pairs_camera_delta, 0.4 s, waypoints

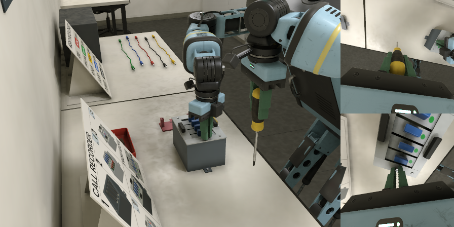R 108 62 1096, 3 88 47, 67 -37 64, 8. L 197 -9 817, 4 88 48, -26 -45 85, 29. Base. Camera 702, -4 -88 -48

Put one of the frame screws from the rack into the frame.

R: position x=+0 y=+3 z=+1 rotation rx=+0.0 ry=-0.1 rz=+0.1 grip=-2 | L: position x=+0 y=+0 z=+0 grip=-29 | base forward=+0 left=+0 turn_left=+0.0
